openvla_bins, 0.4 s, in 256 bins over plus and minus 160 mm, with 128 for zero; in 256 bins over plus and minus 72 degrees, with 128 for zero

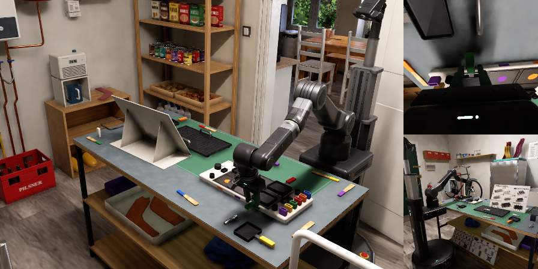R 194 253 1454, 18 81 56, -70 -30 65, 32. Base. Camera 875, 1 -92 -40

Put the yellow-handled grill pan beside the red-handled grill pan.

132 130 90 129 158 153 75 128 128 128
